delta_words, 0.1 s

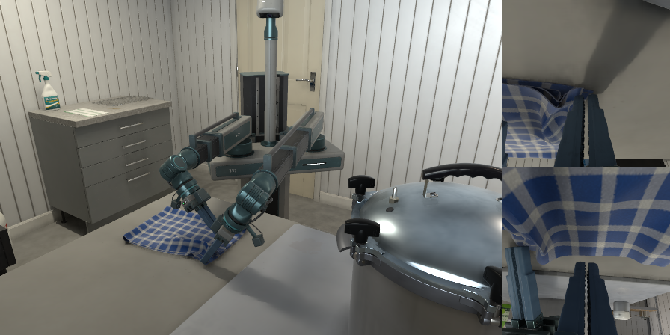R -102 552 926, 59 72 -38, 55 -1 84, 3. L -130 579 834, -55 83 13, -23 0 -97, 4. Camera 597, 0 35 94, 100 1 0

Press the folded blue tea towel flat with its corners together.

R right 1 down 12 tipaway 2 tipleft 4 open 4 L down 1 near 1 tipaway 0 open 3
